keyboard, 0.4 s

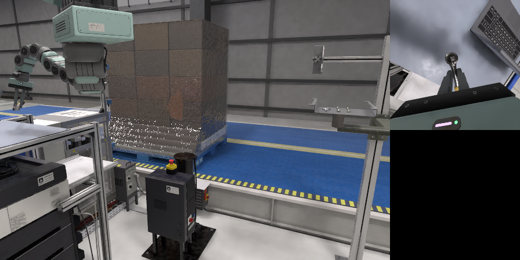R -1009 218 1467, -23 97 -13, -88 -26 -39, 15. Base. Camera 1661, 0 24 97, 100 0 0

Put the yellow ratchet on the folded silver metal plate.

> a5 r50 w15 i3 q1 j4 x15
